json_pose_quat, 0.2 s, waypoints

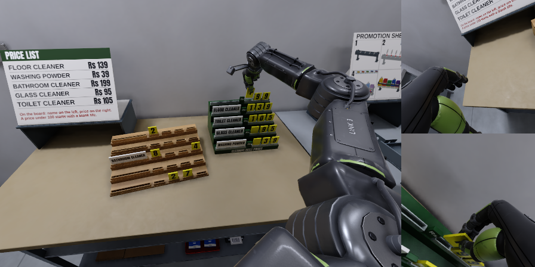R 543 -670 230, -11 -32 -94, 88 -48 6, 1, tips 14 39 125, 23 55 126, 6 55 125, -10 43 56, -22 42 51. L 450 275 335, 0 0 -100, -100 0 0, 96, tips 15 12 123, 21 -106 124, 4 -106 125, -13 -107 122, -28 -104 102. Base. Head -36 40. Camera 92 -51 569, 62 -45 -64, -59 -81 0
{"right": {"position": [0.543, -0.670, 0.230], "rotation": [0.112, 0.850, 0.497, -0.133], "gripper": 0.001, "thumb": [0.014, 0.039, 0.125], "index": [0.023, 0.055, 0.126], "middle": [0.006, 0.055, 0.125], "ring": [-0.010, 0.043, 0.056], "little": [-0.022, 0.042, 0.051]}, "left": {"position": [0.450, 0.275, 0.335], "rotation": [0.001, 0.707, -0.707, -0.001], "gripper": 0.096, "thumb": [0.015, 0.012, 0.123], "index": [0.021, -0.106, 0.124], "middle": [0.004, -0.106, 0.125], "ring": [-0.013, -0.107, 0.122], "little": [-0.028, -0.104, 0.102]}, "base": [0.000, 0.000, 0.000], "head": [-0.625, 0.698]}

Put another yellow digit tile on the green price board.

{"right": {"position": [0.544, -0.669, 0.230], "rotation": [0.113, 0.847, 0.501, -0.134], "thumb": [0.016, 0.050, 0.121], "index": [0.023, 0.048, 0.124], "middle": [0.006, 0.051, 0.123], "ring": [-0.010, 0.044, 0.055], "little": [-0.021, 0.041, 0.051]}, "left": {"rotation": [0.001, 0.707, -0.707, 0.000]}, "head": [-0.619, 0.698]}
